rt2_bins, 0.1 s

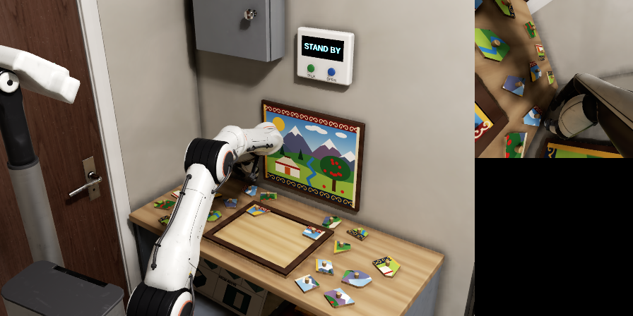R 856 203 68, 54 2 -84, 4 100 5, 10, tips 21 44 177, 22 89 178, 9 62 105, -14 57 94, -31 55 85. Base. Camera -583 -567 952, 78 44 -45, 47 -88 -5

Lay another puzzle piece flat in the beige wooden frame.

0 128 127 125 128 126 126 235 128 128 128 128 128 128 128 128 128 128 128 128 128 128 128 128 128 128
